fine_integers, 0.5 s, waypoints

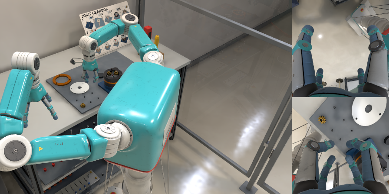R 375 -224 1008, 0 0 -100, -37 -93 0, 38, tips 0 -26 123, 25 0 123, 0 25 123, -25 0 123. L 322 269 1204, 0 0 -100, 0 -100 0, 126, tips 0 73 123, 73 0 123, 0 -73 123, -73 0 123. Base. Camera -265 888 1947, 21 -74 -64, -94 -33 6
37483,-22372,100766,-30851,5879,-22,3767,0,-2563,12300,2541,0,12292,0,2544,12297,-2543,0,12277,32175,26947,120443,-31413,-12,18,12610,0,7273,12311,7281,0,12308,0,-7280,12308,-7279,0,12308,0,0,0

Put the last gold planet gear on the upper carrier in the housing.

39276,-14583,97590,-31222,3364,-35,3784,0,-2512,12297,2504,0,12297,0,2486,12294,-2468,0,12272,32154,26957,120479,-31421,-13,12,12610,0,7273,12311,7281,0,12308,0,-7280,12308,-7280,0,12308,7,5,-10
